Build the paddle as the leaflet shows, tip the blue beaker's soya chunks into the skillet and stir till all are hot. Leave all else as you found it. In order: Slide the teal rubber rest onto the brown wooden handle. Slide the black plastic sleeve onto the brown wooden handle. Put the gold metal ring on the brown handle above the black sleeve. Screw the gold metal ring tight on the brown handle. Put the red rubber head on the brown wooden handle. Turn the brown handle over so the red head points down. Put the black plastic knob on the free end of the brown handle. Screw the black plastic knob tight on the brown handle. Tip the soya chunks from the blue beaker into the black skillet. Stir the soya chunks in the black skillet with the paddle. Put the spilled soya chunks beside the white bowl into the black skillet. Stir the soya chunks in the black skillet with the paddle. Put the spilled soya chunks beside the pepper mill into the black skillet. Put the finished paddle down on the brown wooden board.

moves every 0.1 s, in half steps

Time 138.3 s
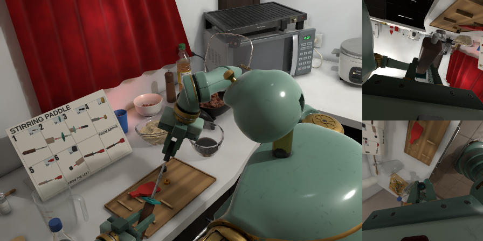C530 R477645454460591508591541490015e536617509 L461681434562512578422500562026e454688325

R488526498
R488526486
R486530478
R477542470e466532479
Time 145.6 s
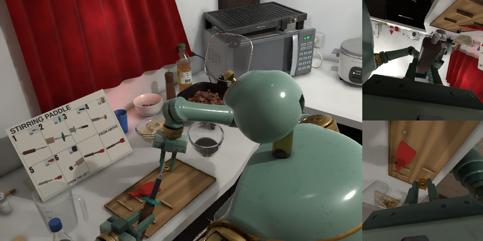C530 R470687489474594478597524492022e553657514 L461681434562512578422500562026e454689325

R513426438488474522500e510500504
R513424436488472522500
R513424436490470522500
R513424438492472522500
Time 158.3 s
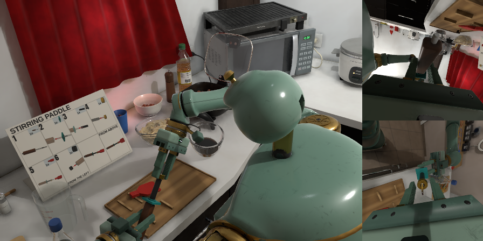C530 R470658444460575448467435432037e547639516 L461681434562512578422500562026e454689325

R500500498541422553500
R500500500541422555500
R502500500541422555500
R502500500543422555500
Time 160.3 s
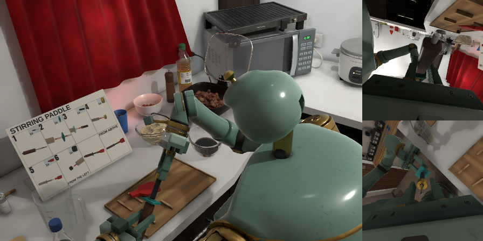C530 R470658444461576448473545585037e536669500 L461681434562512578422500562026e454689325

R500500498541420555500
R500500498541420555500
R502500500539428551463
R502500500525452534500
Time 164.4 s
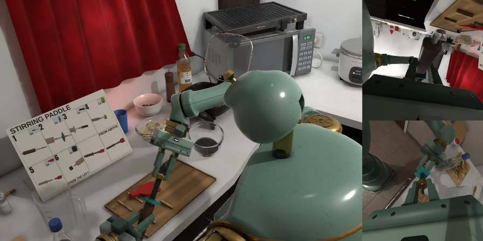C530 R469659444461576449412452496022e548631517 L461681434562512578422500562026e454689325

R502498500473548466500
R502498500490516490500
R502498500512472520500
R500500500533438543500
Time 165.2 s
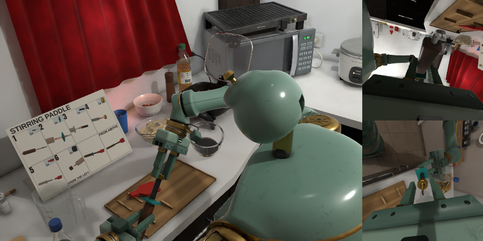C530 R470659444460576448458435437037e548636517 L461681434562512578422500562026e454689325

R500500498543422555500e488536492
R500500498541422553500
R500500500541422553500
R502500500541422555500
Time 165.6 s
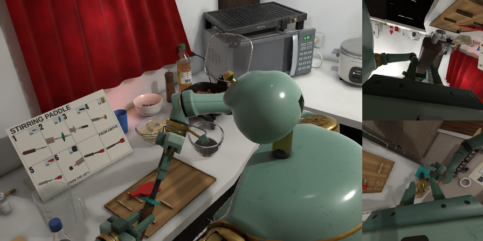C530 R470659444461576448528456415037e545643515 L461681434562512578422500562026e453689325

R502500500541422555500
R500500500541422553500
R500500498541422553500
R500500498541422555500
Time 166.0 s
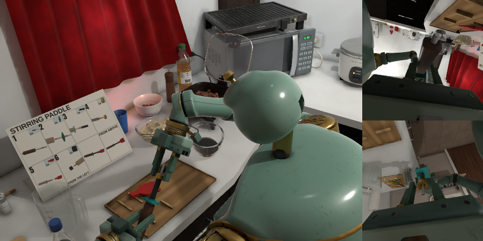C530 R470659444461576447582502443037e544649513 L461681434562512578422500562026e453689325

R502500500541422555500e490534484
R502500500541422555500
R500500500541422555500
R500500498541422555500
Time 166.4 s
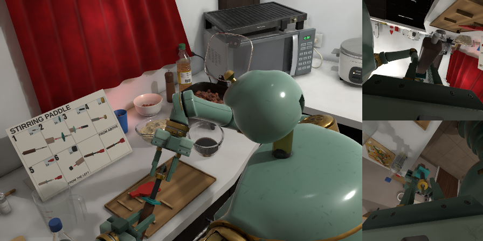C530 R470659444461576447588548504037e541656510 L461681434562512578422500562026e454689325

R500500500541422555500
R502500500541422555500e488530480
R502500500541422555500
R502500498541422555500
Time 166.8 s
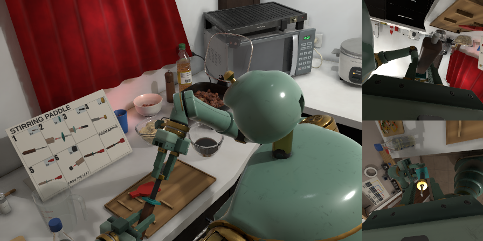C530 R470659444461576448542565563037e539662506 L461681434562512578422500562026e454689325

R500500498541422553500e486526476
R500500498541422553500
R500500500541422555500
R502500500541422555500e488526474
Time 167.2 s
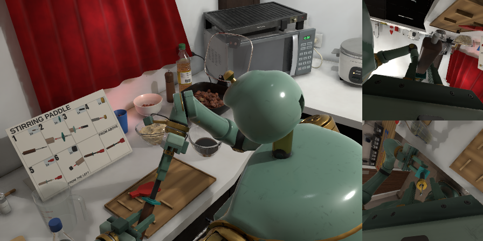C530 R470659444461576448473545585037e536667501 L461681434562512578422500562026e454689325

R502498498541422555500
R502500498541422555500
R500500500541422553500e485524468
R500500500539426549463
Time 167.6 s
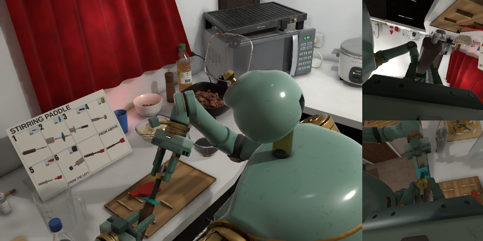C530 R470658444461576448419499559036e533673495 L461681434562512578422500562026e454689325

R500500498525452534500
R502500500510480514500
R502500500504494504500
hold
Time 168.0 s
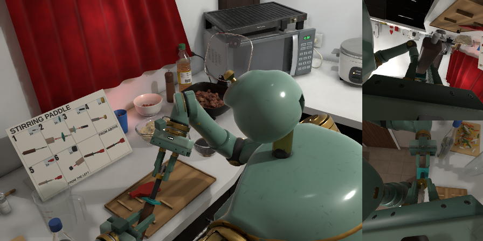C530 R470659444460576448412485544022e532675492 L461681434562512578422500562026e454689325

hold
R500500500484534476500
R502498500465566455500
R502498500459578447500e512478528
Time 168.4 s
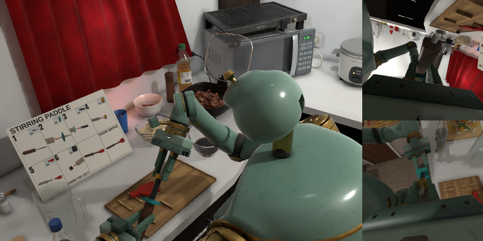C530 R469659444460576448424505565022e534672495 L461681434561512578421500562026e454689325

R502498500461578447500
R500498498459578445500
R500498500459578445500e510476526
R502498500461576447500
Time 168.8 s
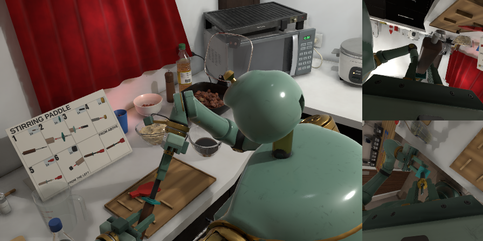C530 R470659444461576448491553584022e536667501 L461681434561512578421501561026e454689325

R502500500461576447500
R500498500459578447500
R500498500459578445500e512474520
R502498500459578445500
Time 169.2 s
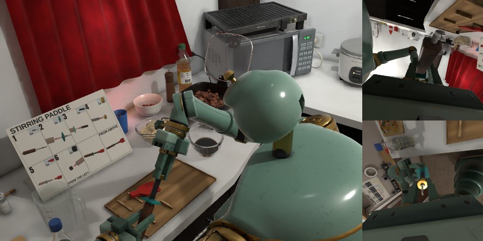C530 R469659444461576448550565557022e539662506 L461681434561513578421501561026e454688325

R502500500461578445500
R502500502461578445500
R500498502461578445500e508474516
R500498502461578445500
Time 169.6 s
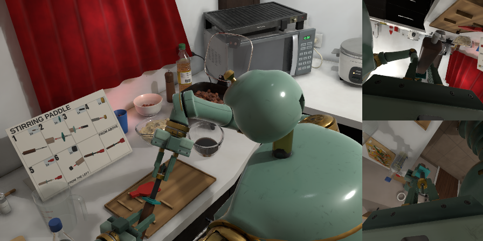C530 R469659444461576448590544496022e541656510 L461681434561513578421500562026e454688325

R502500500461578445500
R502500502459576447500
R502500502459576447500
R502498500459578445500
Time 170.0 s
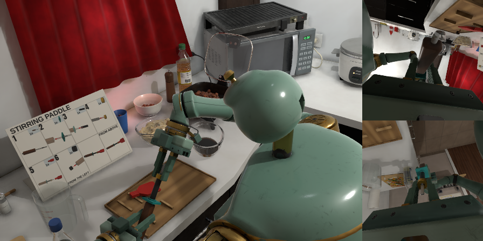C530 R469659444460575448578498438022e544650513 L461681434561513578421500562026e453688325

R502498500459578443500
R504498500459576445500e506474508
R504498500459576445500
R504498500459576445500
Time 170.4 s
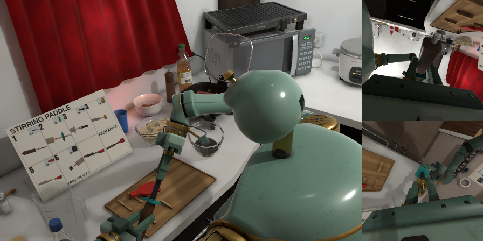C530 R469659444460576448521453414022e545643515 L461681434562513578422500562026e453689325

R502498498457576445500
R502498498457576445500
R504498498461570449500
R504498498475544468500
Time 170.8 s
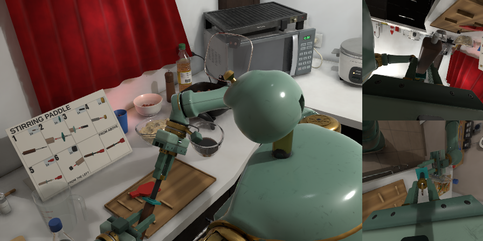C530 R469659444461576448455435439022e547637516 L461681433562512577422500563026e453689325

R502498498490516488500
hold
hold
R502498498482534476500
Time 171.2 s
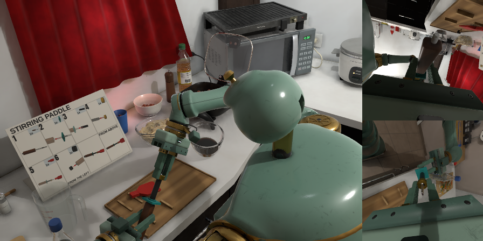C530 R469659444461576448445436447022e547636516 L461681433562512577422500563026e453689325

R502496498465562457500
R502496500473546466500
R502498500490518488500
hold
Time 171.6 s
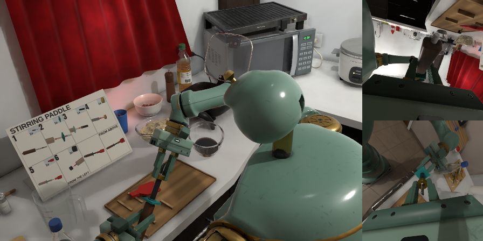C530 R469659444461576448423442474022e548632517 L461681433563512577423500563026e453689325

hold
R502498500498502498520
hold
R500498500
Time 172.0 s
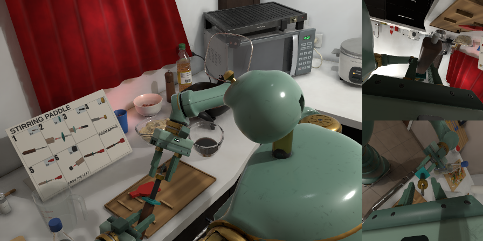C530 R470659444461576448422443475042e548632517 L461681434561512578421500562026e454689325

hold
R502496502
R512476516
R523458530
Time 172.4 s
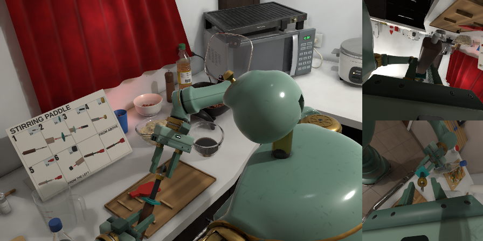C530 R471655446461576448422443475042e549631517 L461681434561512578422500562026e454689325

R523456544500506498500
R515470552498514494500
R495504550496522488500
R477536542494528484500
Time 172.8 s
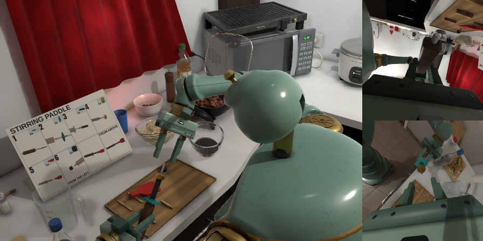C530 R472653457459577451416447487042e556628520 L461681434561512578422500562026e454689325

R469550541494530482500 L500498500508500494500
R469552541494532482504 L500498500516500488500
R469552541494532484500 L502498500522500484500
R469552541496532484497 L502496502526500482500
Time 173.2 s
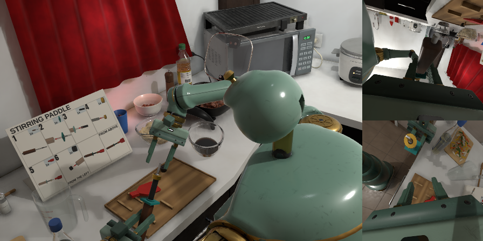C530 R465664466458580457410458510046e555631519 L461681434562497578422500562026e458692326

R469552543496532484500 L500496502522500484500
R471552543494532484500 L500498500518500488500
R471552541494532484500 L500498500510500494500
R471552541496532484500
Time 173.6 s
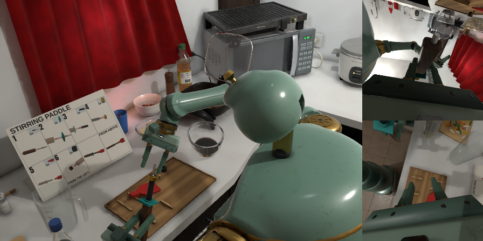C530 R458676475459583463410471533043e551633518 L461680434561484577421499562026e463697329

R469552541496532484500
R469552541494532484505 L502500498
R471552541494532482500
R471552541496532482497
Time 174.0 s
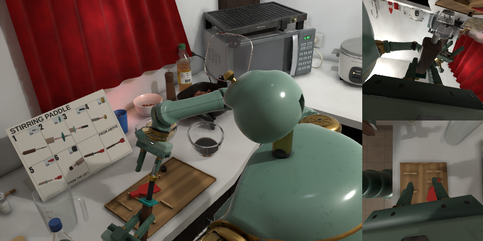C530 R452687484462587468418485555048e546636516 L461680434561484577421499562026e463697329

R471550541496532484500
R471552541496532484500
R471550541494532484500
R473548538496530486500
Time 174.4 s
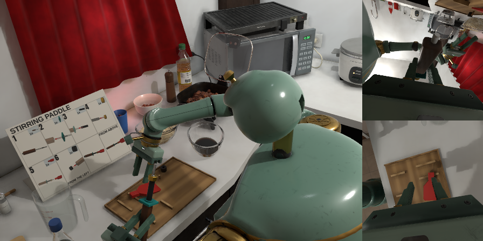C530 R445699493467590473432497573045e538640511 L461680434561484577421499562026e463697329

R477542532496526488500
R482530524498520490500
R490516512500512494500
hold
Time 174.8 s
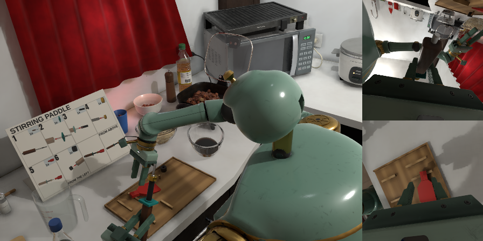C530 R442704497469592475442502581045e532642507 L461680434561484577421499562026e463697329

hold
hold
R494522496502500502500
R486546492504502502500
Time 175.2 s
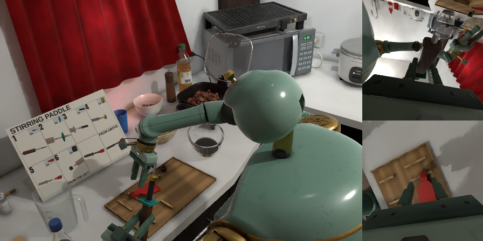C530 R442706497469592476442501581045e531643507 L461680434561484577421499562026e463697329

R486548488504502502500
R490536490
R490530492
R490528494
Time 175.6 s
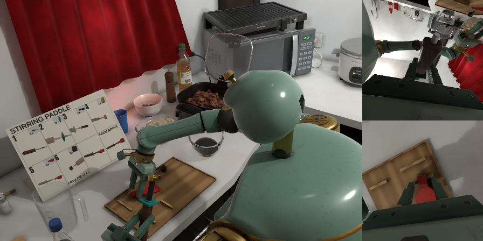C530 R438716495468592478442500582045e528648503 L461680434561484577421499562026e463697329

R494518496
hold
hold
R502498500500500500460
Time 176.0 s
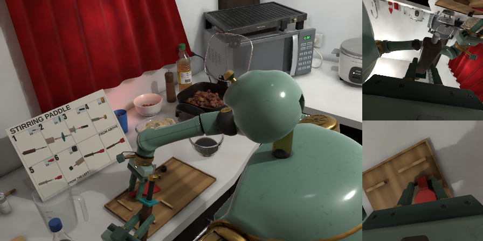C530 R438718494468592478443500582045e527650501 L461680434561484577421499562026e463697329

R500498500500500500460
R500500498500500500460
R500500498500500500479
hold
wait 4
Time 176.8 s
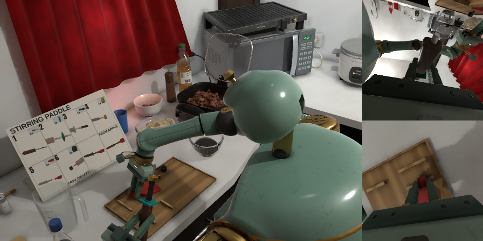C530 R438718494468592478443500582021e527650501 L461680434561484577421499562026e463697329

R502472496500498502500
R506442492500494504500
R516426482502486510500
R523426466502476516500
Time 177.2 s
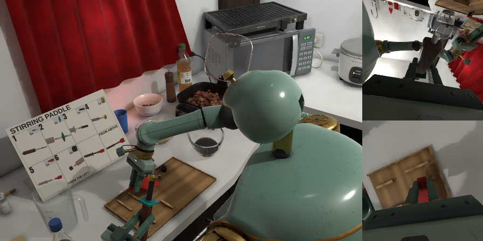C530 R438710493466591477440498580021e531645506 L461680434561484577421499562026e463697329

R527426458504470518500
R529428455504466518500
R527430458504466520500
R527434460504466522500
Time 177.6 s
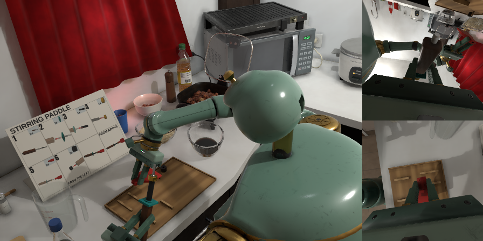C530 R445693484459586472423484562021e540640513 L461680434561484577422499562026e463697329

R525438462504468522500
R523440464506468522500
R521444466506468524500
R519448470508470524500
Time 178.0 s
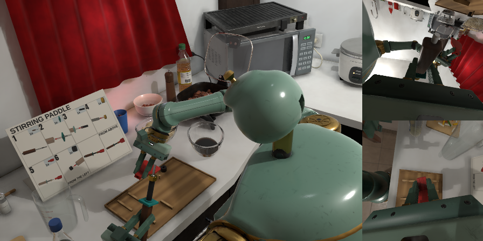C530 R450680476452580465415467541021e547638516 L461680434561484577422499562026e463697329

R518452474508472524500
R516454474508472526500
R514460476510472526500
R514460478510472526500
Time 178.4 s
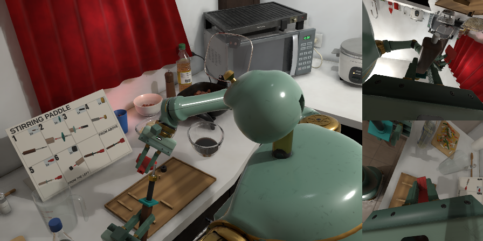C530 R453671470445574460416449520021e552638518 L461680434561484577422499562026e463697329

R512462480510474526500
R512464482512476528500
R512468484512476528500
R510468484512476528500
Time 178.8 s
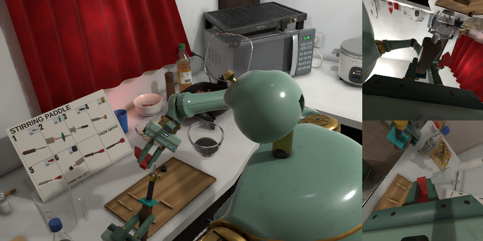C530 R455664467440567456425434502021e556640519 L461680434561484577422499562026e463697329

R508472484514476528500
R508474486514478528500
R508474486515478530500
R508476488515478530500
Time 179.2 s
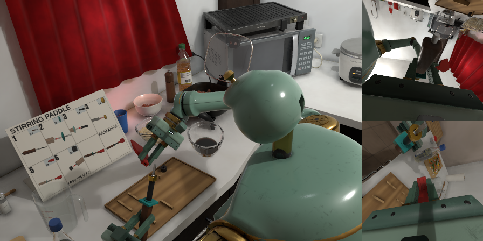C530 R457657463434557451445419480021e558643520 L461680434561484577421499562026e463697329

R508476488515480530500
R508478488515480530500
R508480488515480530500
R506480490515482530500
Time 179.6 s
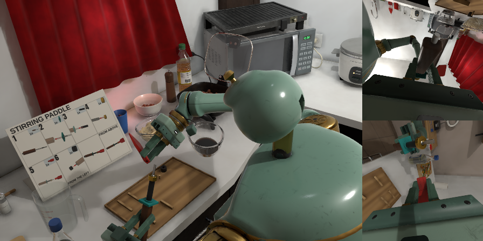C530 R458652461431548446468413464021e561646520 L461680434561484577421499562026e463697329

R506482490515484532500
R506482490517484532500
R506484490517484532500
R506484488515484532500
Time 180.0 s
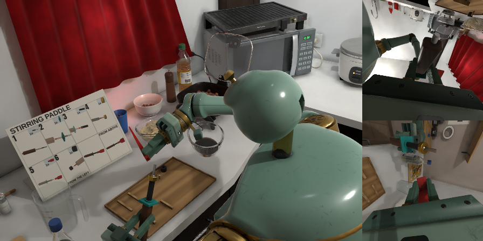C530 R460649459427538442494413450021e563651519 L461680434561484577421499562026e463697329

R508484490515484532500
R508486490517484532500
R508486488517486532500
R508486488515486534500
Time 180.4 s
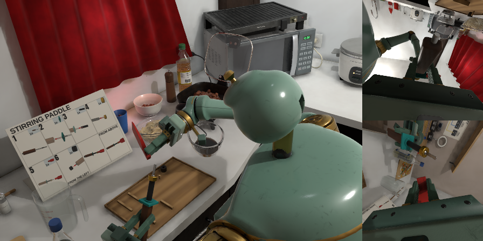C530 R461645456427527438521422441021e564656518 L461680434561484577421499562026e463697329

R508488488515488534500
R508488488515488534500
R508488486515488534500
R510488486515488534500
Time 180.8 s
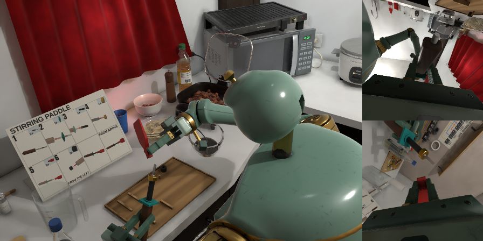C530 R463643454427516433545437437021e565663515 L461680434561484577421499562026e463697329

R512488486515490534500
R512488484515490536500
R512488482515490536500
R512488482513490536500
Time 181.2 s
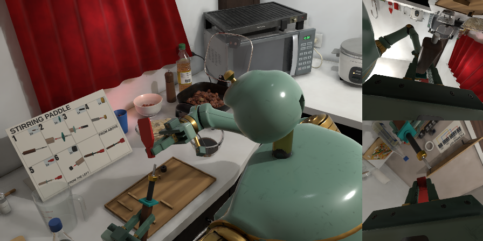C530 R465641451429506429561456435021e565670512 L461680434561484577421499562026e463697329

R514488482513490536500
R514488482513492536500
R516488482511492536500
R516488482511492534500
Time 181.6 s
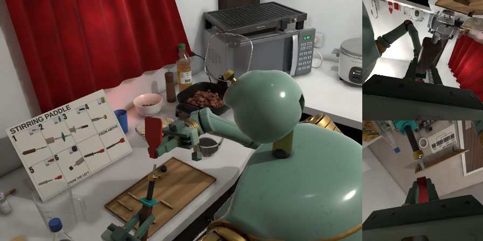C530 R468638447435493424576484437021e564679506 L461680434561484577421499562026e463697329

R512490484511494530500
R510494486508494524500
R506496492
hold
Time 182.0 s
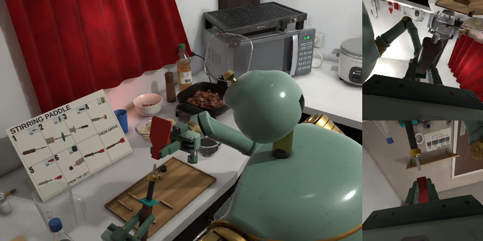C530 R470636444440487421579500439021e562684502 L461680434561484577421499562026e463697329

R502498500500500502500
hold
R500498498500500500500
hold
